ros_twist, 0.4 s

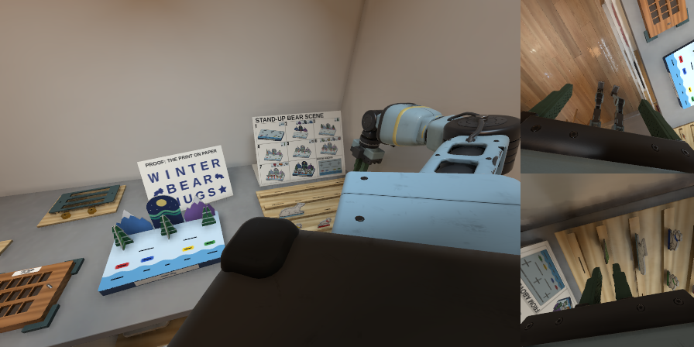R 62 -818 111, 2 0 -100, -65 76 -1, 19. L 493 125 331, 0 0 -100, 0 -100 0, 110. Base. Head -63 34. Camera 117 -79 539, 37 -74 -56, -89 -45 0

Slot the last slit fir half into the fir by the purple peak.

right_twist: {linear: {x: -0.003, y: 0.000, z: -0.042}, angular: {x: 0.00, y: 0.00, z: 0.00}}
right_gripper: {position: 0.019}
left_twist: {linear: {x: 0.000, y: 0.000, z: 0.000}, angular: {x: 0.00, y: 0.00, z: 0.00}}
left_gripper: {position: 0.110}
cmd_vel: {linear: {x: 0.000, y: 0.000}, angular: {z: 0.000}}
head: {pan: 0.00, tilt: 0.00}
